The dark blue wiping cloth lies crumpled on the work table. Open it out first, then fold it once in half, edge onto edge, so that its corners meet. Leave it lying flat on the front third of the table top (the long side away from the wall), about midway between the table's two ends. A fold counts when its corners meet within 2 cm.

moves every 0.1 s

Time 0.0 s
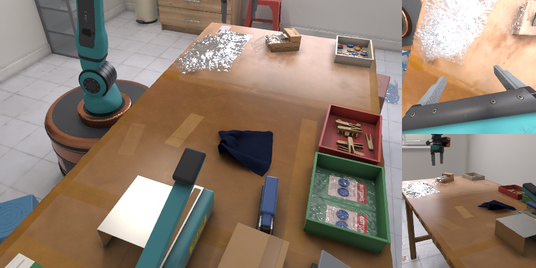C540 R533612548500600500593500537110

R499499500
R498499489500499500500
R496500471500498500500
R494501451500497500500
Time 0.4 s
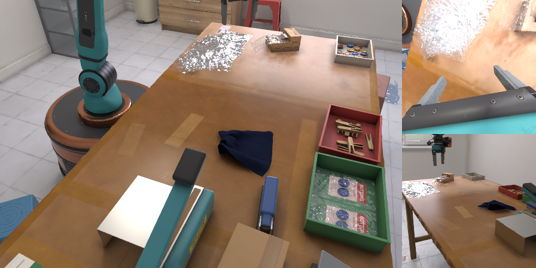C540 R532612542500600500592500539110

R493502439500496500500
R493503434500496500500
R493503433499496500500
R493503433499496500500
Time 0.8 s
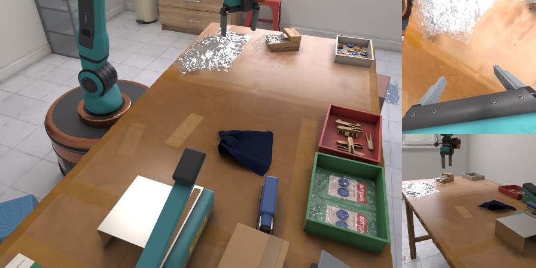C540 R530614519500600501590500543110

R492502433499495500500
R492503432500495500500
R493503432499495500500
R493503432499496500500
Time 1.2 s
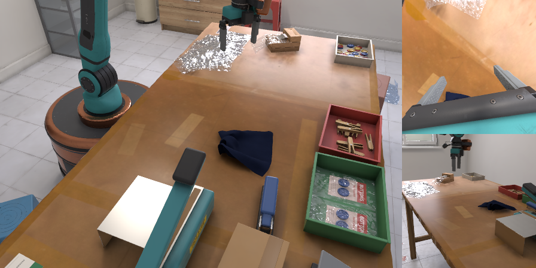C540 R528615497500600501588500548110

R493502433499496500500
R492502432499496500500
R493503432499495500500
R493503432499495500500
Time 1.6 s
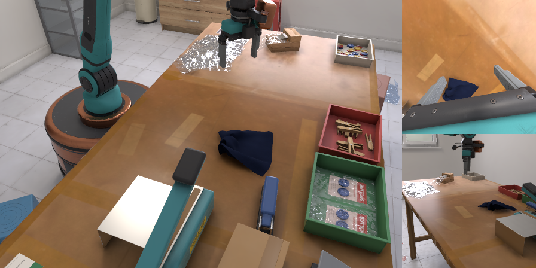C540 R525616470500600500585500553110

R493503433500495500500
R493502433500496499500
R493502433499496499500
R493502438499496500500
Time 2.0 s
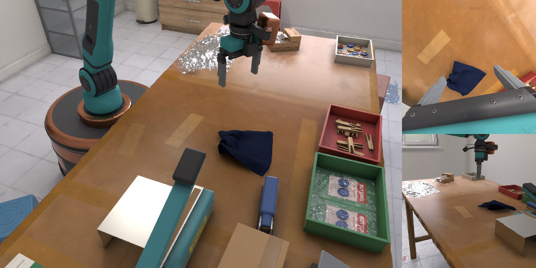C540 R524617449500600501582499557110

R494502446499496500500
R495501463
R497500481
R498499495
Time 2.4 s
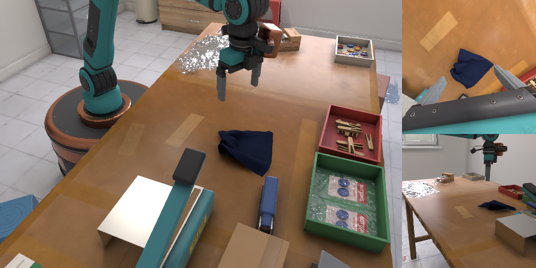C540 R522619433500600501580499560110

hold
hold
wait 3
R498497501
R498496501
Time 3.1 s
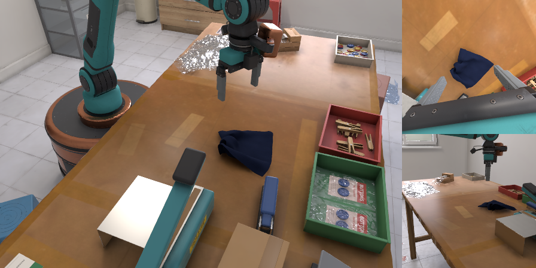C540 R522619433500600500580500560110

hold
hold
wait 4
R499503501500511500460
R498508500499523500460
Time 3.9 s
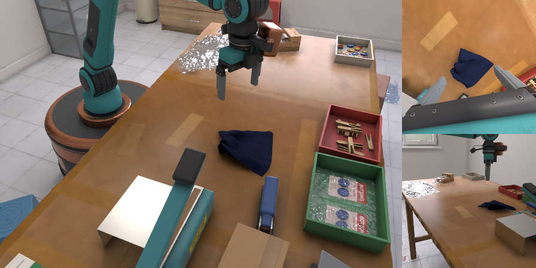C540 R522618433500600500581500558107

R497513500498535500460
R497515500498539500460
R497516500498541500460
R497516500498542499462
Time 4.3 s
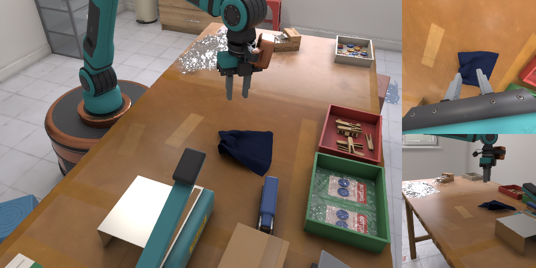C540 R521624433500600498599501516026

R497516500498542499500
R497515500498542498500
R497516500498542499500
R497516500498542498500
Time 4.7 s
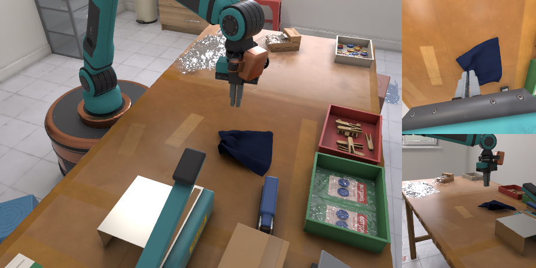C540 R521630433500600496594499465005

R497516500498542498500
R497515500498542498500
R497516499498542498500
R498516499498542498500
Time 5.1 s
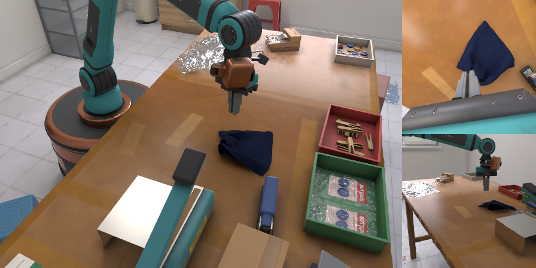C540 R520636433500600494563496423005

R497516500498541497500
R497516500498541497500
R497517500498541497500
R497520500498539497500
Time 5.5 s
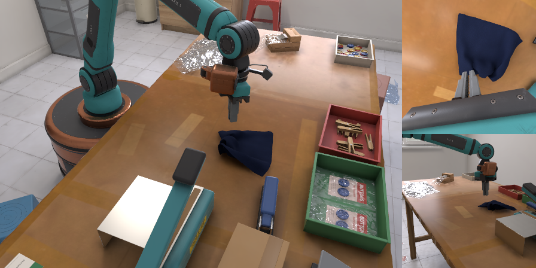C540 R519642432499600492523492403005

R498525500498529498500
R498529500499517498500
R499531500499507499500
R499527500
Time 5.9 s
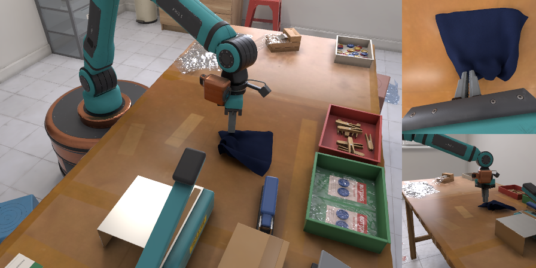C540 R519653432499600490490490401005

R499517501
R499507501500500500497
hold
R499498500500500500507
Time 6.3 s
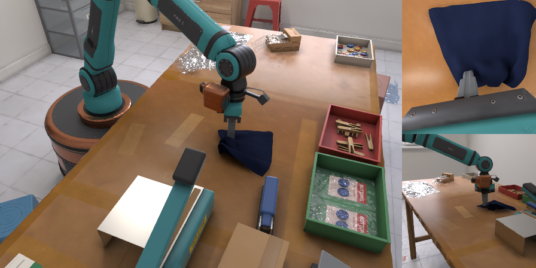C540 R519658432499599490489490401000

hold
hold
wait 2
R499500501
R499502501
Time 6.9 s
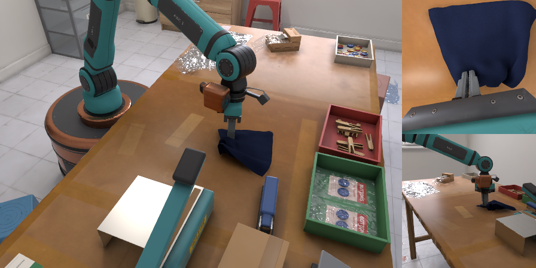C540 R519658432499599490489490401004

R499504501
R499498500
hold
hold
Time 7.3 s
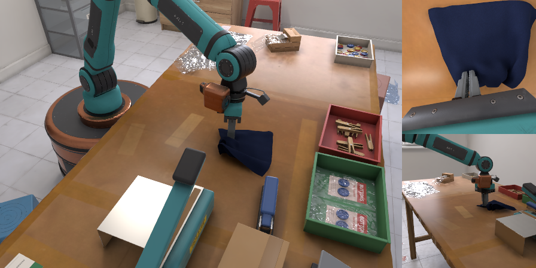C540 R519658432499599490489490401004

R499499501
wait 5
R498500500
R498501500
hold
hold
R499501501501500500540
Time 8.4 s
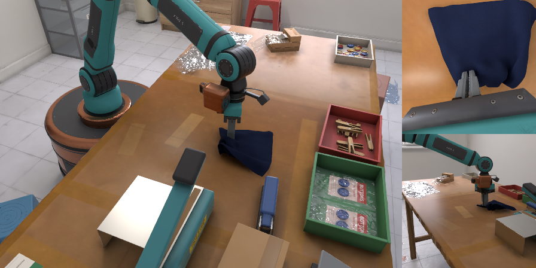C540 R519658432499599490489490401004

R499501502504500500540
R499502502507500500540
R499503502507500499540
R500502502505500499540
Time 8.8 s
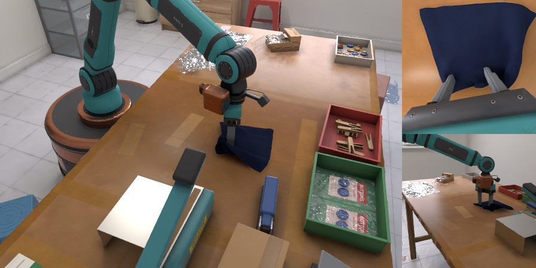C540 R519658432500600497489497401079

R500501502502500500529
R499501502501500500500
R499500501
hold
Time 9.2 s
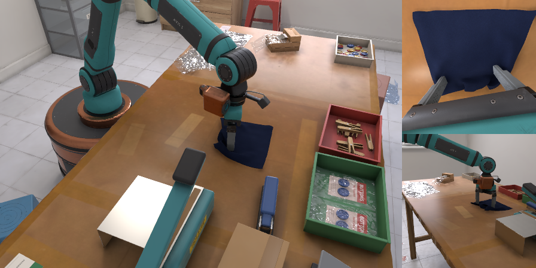C540 R519658433500600500489500401108

hold
R500481500
R503464499
R513450494
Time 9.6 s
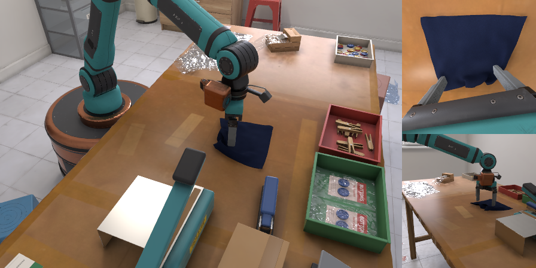C540 R520651433500600499489499401108

R526449488499502500500
R538454482
R544456480500503500500
R545458480500503500500
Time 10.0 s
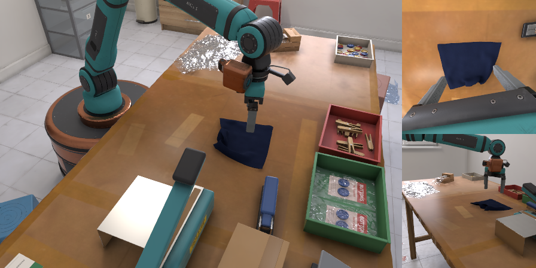C540 R533635426500600499486499401108

R544458480500503500500
R540463482500503500500
R533469485
R520481491
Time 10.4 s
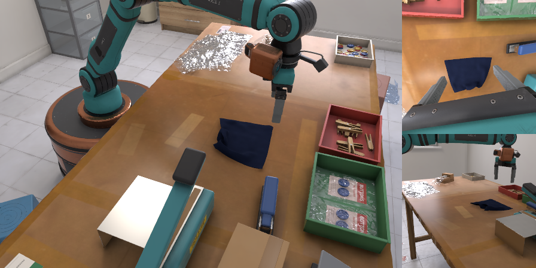C540 R547623420499600499483499401108

R508490496500501499500
hold
hold
hold
hold
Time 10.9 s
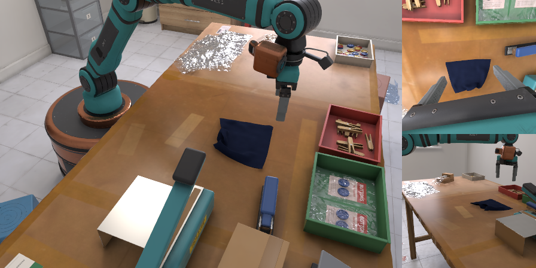C540 R548622419500600499483499402108

hold
hold
R496512506500502500472
R493527511500504500500
R490541516500507500500
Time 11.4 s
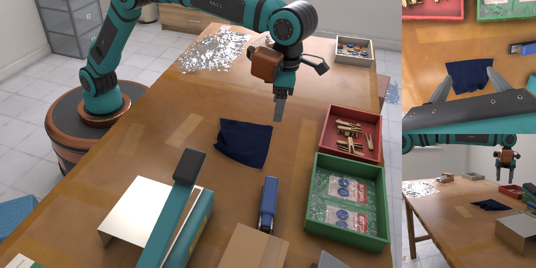C540 R547626421500600499481499402080

R489546518500508500500
R488550519501508500500
R488549519501507500500
R490545515500506500500
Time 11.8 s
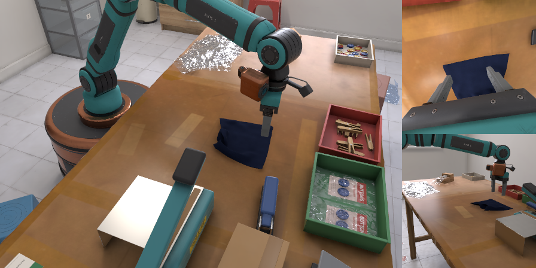C540 R543646428500600500470500405080

R493539510500504500500
R496531505
R498525502
R499514501
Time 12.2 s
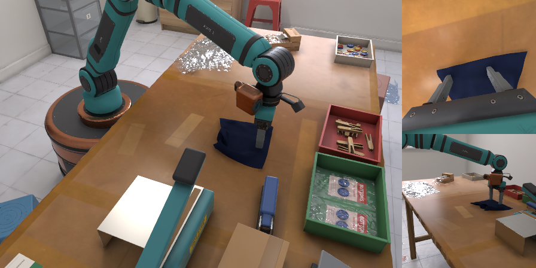C540 R542658430499600500468500405080

hold
R499499501
hold
R499499500
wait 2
R501499502
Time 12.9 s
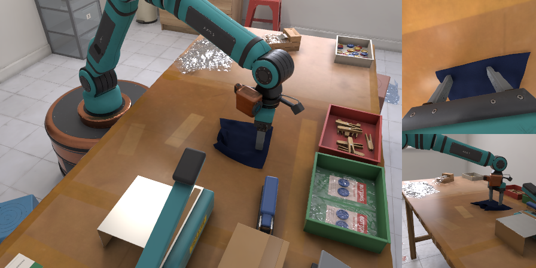C540 R542658430500600500468500405080

R514499507500498499500
R529499514500495499500
R541500521500493499500
R545500525500491500500
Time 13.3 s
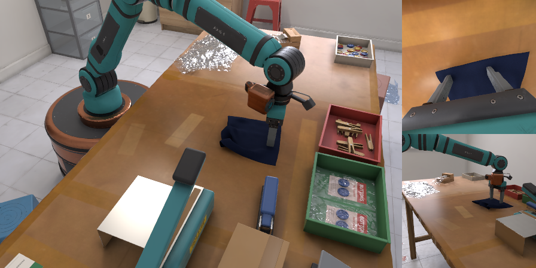C540 R550658434500600500472500404080

R543500530500490500500
R540500534500488500500
R535500540500486499500
R531499544500484499500
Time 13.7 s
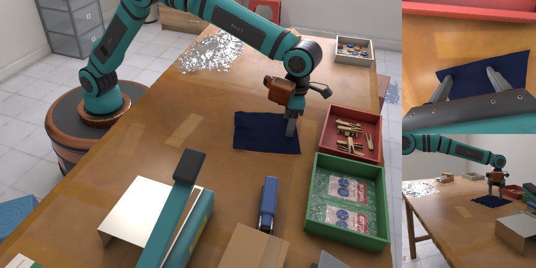C540 R567658447500600500489500401080

R526499548500483499500
R523499549500483500500
R519499545500484500500
R517499540500486500500
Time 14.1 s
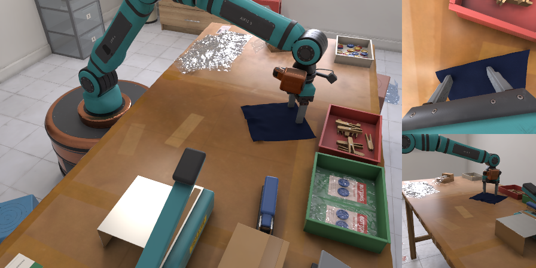C540 R575658463500600500509500400080

R510499526501490499500
hold
hold
R499499501500500500500
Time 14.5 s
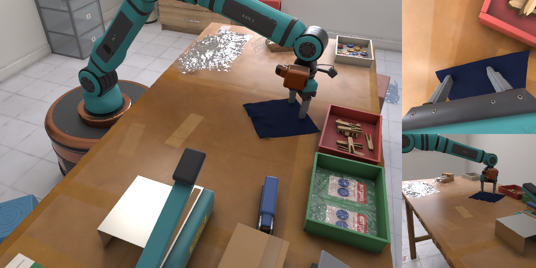C540 R577658468501600501515500401080

R499499501
hold
R499495500500500500530
R499482500
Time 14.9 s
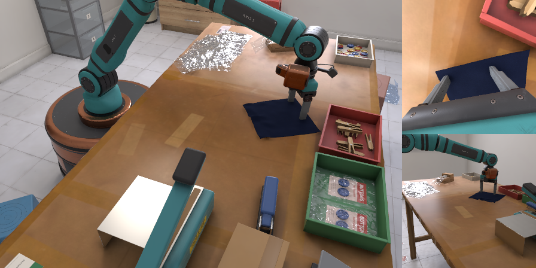C540 R577658468500600500515500401092

R499465499
R499448494500499500500
R500440488500498500500
R501439482500497500500
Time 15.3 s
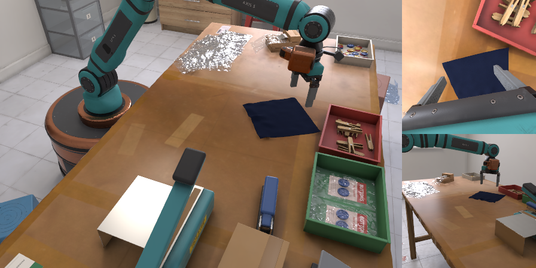C540 R578641465500600500517500401110

R502440479500497500500
R501447480500497500500
R500456483
R500473490
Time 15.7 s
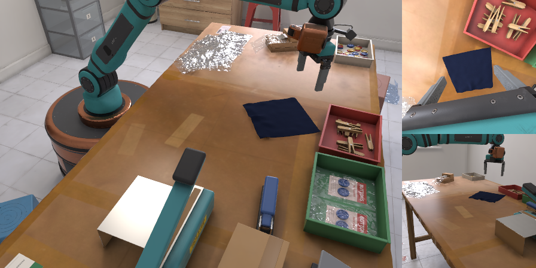C540 R578623458500600500520500402110

R500487496
hold
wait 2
R498498500
hold
